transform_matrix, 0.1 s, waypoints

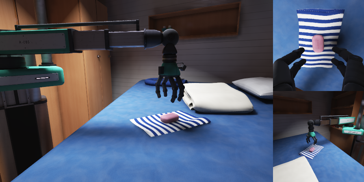R 493 582 118, 0 0 -100, 100 -6 0, 75, tips 18 -45 146, 18 45 146, -18 45 146, -18 -45 146. Camera 1011 84 298, -82 53 -21, 54 84 -2
matrix: 0.064 0.998 0.003 0.493 0.998 -0.064 0.000 0.582 0.000 0.003 -1.000 0.118; gripper: 0.075; thumb: 0.018 -0.045 0.146; index: 0.018 0.045 0.146; middle: -0.018 0.045 0.146; ring: -0.018 -0.045 0.146

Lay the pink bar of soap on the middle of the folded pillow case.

matrix: 0.059 0.998 0.002 0.493 0.998 -0.059 0.000 0.582 0.000 0.002 -1.000 0.129; thumb: 0.018 -0.046 0.146; index: 0.018 0.046 0.146
